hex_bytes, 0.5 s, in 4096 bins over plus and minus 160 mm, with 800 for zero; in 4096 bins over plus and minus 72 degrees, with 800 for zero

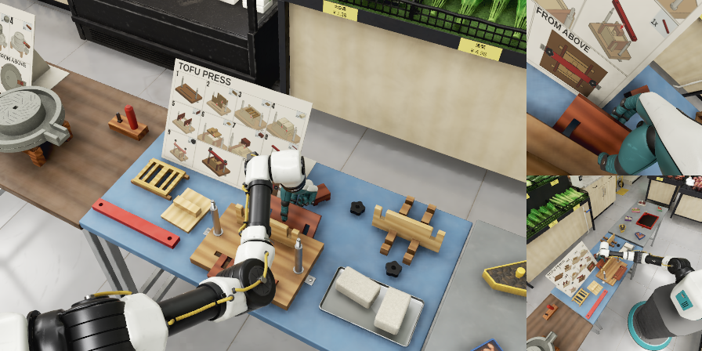R 19 1178 876, -16 95 -29, 46 33 82, 46, tips 15 16 124, 24 77 125, 6 77 125, -10 40 66, -22 39 60. Base. Camera 1228, -3 76 65, 100 4 0

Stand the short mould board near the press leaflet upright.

7F97687A780080080085980080080080080380E800800800800800800800800800800800800
